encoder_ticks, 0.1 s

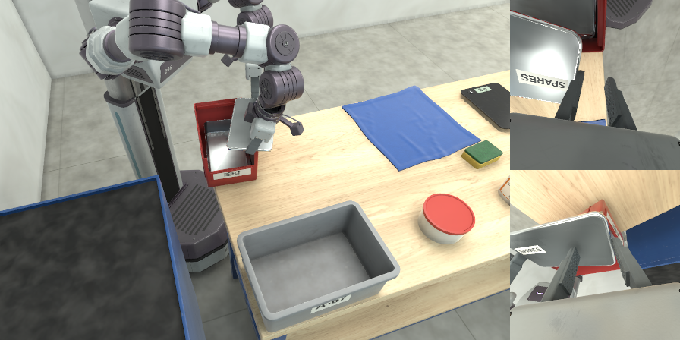R joints 126 20 -132 87 -72 56 125, 480 -180 155, -36 10 -93, 32 -92 -22, 57. L joints 123 10 -101 120 -70 26 44, 391 17 139, 0 1 -100, -40 92 1, 35. Torso joints 705. Camera 794 -774 804, -30 59 -75, 89 46 0
3486,2279,548,3037,1224,2683,3472,57,3450,2160,899,3408,1253,2340,2553,35,705

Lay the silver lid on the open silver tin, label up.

3505,2302,555,3111,1230,2668,3435,56,3459,2119,949,3472,1283,2335,2761,36,705
